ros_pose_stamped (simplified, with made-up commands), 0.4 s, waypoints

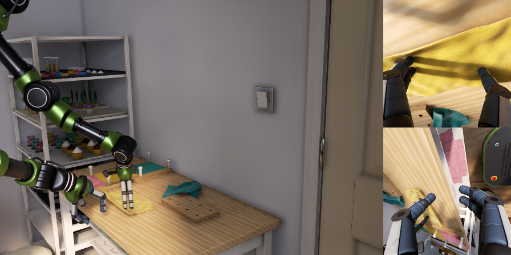R 308 -150 837, 42 13 -90, -89 23 -39, 45, tips 0 -32 146, 12 31 146, -12 31 146. L 498 -18 796, 0 0 -100, 39 92 0, 123, tips 0 70 145, 12 -69 147, -12 -69 146. Base. Camera -134 -1303 1383, 59 78 -21, 80 -60 -3
right_pose: {position: {x: 0.3083, y: -0.1503, z: 0.8366}, orientation: {x: -0.616, y: 0.755, z: -0.086, w: 0.208}}
right_gripper: {position: 0.0452}
right_thumb: {thumb_x: 0.0000, thumb_y: -0.0316, thumb_z: 0.1457}
right_index: {index_x: 0.0115, index_y: 0.0307, index_z: 0.1464}
right_middle: {middle_x: -0.0115, middle_y: 0.0309, middle_z: 0.1464}
left_pose: {position: {x: 0.4983, y: -0.0184, z: 0.7958}, orientation: {x: -0.197, y: -0.980, z: 0.001, w: 0.000}}
left_gripper: {position: 0.1226}
left_thumb: {thumb_x: 0.0000, thumb_y: 0.0704, thumb_z: 0.1454}
left_index: {index_x: 0.0115, index_y: -0.0695, index_z: 0.1467}
left_middle: {middle_x: -0.0115, middle_y: -0.0693, middle_z: 0.1464}
base: {forward: 0.0000, left: 0.0000, turn_left: 0.000}

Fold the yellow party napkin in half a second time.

right_pose: {position: {x: 0.3086, y: -0.1505, z: 0.8365}, orientation: {x: -0.616, y: 0.755, z: -0.086, w: 0.208}}
right_gripper: {position: 0.0450}
right_thumb: {thumb_x: 0.0000, thumb_y: -0.0322, thumb_z: 0.1456}
right_index: {index_x: 0.0115, index_y: 0.0309, index_z: 0.1464}
right_middle: {middle_x: -0.0115, middle_y: 0.0304, middle_z: 0.1460}
left_pose: {position: {x: 0.4784, y: -0.0190, z: 0.7936}, orientation: {x: -0.400, y: -0.917, z: 0.000, w: 0.000}}
left_gripper: {position: 0.1207}
left_thumb: {thumb_x: 0.0000, thumb_y: 0.0685, thumb_z: 0.1463}
left_index: {index_x: 0.0115, index_y: -0.0683, index_z: 0.1473}
left_middle: {middle_x: -0.0115, middle_y: -0.0683, middle_z: 0.1460}
